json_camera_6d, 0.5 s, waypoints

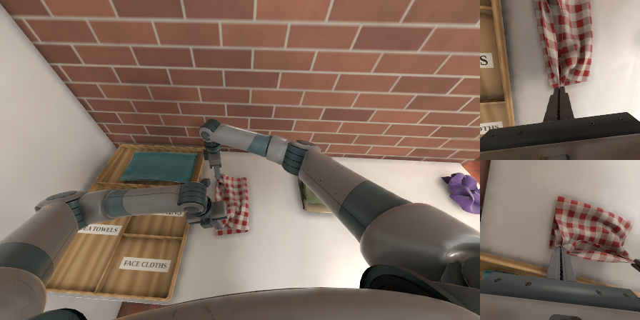R -106 75 832, 1 72 69, 16 68 -71, 2. L -83 259 681, 18 60 78, 98 -19 -8, 2. Base. Head -7 51. Camera 1577, 0 -63 -78
{"right": {"position": [-0.106, 0.075, 0.832], "rotation": [0.987, -0.119, 0.105, 0.158, 0.682, -0.714], "gripper": 0.002}, "left": {"position": [-0.083, 0.259, 0.681], "rotation": [-0.099, -0.776, 0.623, 0.979, -0.190, -0.080], "gripper": 0.002}, "base": [0.000, 0.000, 0.000], "head": [-0.114, 0.884]}

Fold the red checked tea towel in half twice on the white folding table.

{"right": {"position": [-0.055, 0.022, 0.779], "rotation": [0.876, -0.345, 0.338, 0.483, 0.613, -0.625], "gripper": 0.000}, "left": {"position": [-0.031, 0.209, 0.626], "rotation": [-0.110, -0.771, 0.627, 0.984, -0.173, -0.039], "gripper": 0.000}, "base": [0.000, 0.000, 0.000], "head": [-0.114, 0.884]}
